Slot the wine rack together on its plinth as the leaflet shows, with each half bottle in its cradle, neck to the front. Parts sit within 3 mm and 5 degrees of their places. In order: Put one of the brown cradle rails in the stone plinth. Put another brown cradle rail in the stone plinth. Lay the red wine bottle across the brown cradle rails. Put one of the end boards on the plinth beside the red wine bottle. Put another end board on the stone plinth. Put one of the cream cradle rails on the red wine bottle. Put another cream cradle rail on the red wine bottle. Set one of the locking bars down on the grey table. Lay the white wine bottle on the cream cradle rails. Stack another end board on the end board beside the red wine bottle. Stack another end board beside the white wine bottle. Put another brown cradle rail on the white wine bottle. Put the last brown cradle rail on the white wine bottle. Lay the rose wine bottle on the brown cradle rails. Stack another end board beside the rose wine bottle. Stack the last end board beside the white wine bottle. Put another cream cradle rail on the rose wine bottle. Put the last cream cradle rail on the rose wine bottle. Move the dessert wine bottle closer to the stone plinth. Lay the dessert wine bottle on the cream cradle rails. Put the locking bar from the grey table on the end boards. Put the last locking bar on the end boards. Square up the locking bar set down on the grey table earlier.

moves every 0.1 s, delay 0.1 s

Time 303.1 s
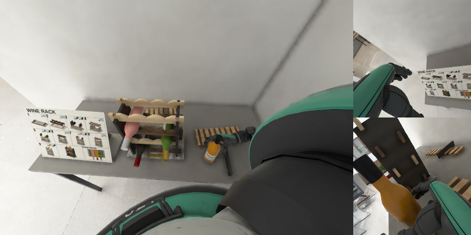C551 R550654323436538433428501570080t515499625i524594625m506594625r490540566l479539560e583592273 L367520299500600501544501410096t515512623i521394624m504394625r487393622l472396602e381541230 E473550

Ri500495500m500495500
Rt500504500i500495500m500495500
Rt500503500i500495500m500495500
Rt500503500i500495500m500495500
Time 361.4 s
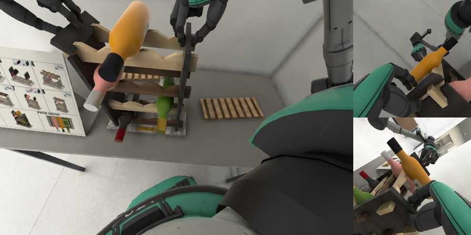C558 R509533326483595527402482503008t516535624i524558626m507558625r489543556l478542551e602547301 L445533331570569521429571503025t515473624i523434626m506432625r490460566l478461560e405556254 E473550

Lt500496500i500504500m500504500
Lt500496500i500504500m500504500
Lt500496500i500505500m500505500
Lt500496500i500505500m500505500
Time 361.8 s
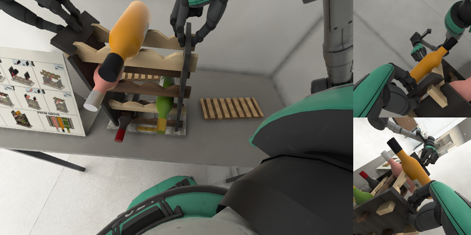C558 R509533326483595527402482503008t516535624i524558626m507558625r489543556l478542551e602547301 L445533331570569521429571503013t515467624i523441625m506438625r490460566l478461560e405556254 E473550

Lt500501500i500500499m500505500
Lt500498499i500502499m500501500
L501498500t500493498i499504499m500501499r500500499l500500499
L501496500t501488497i499507499m500503498r500500497l501500497
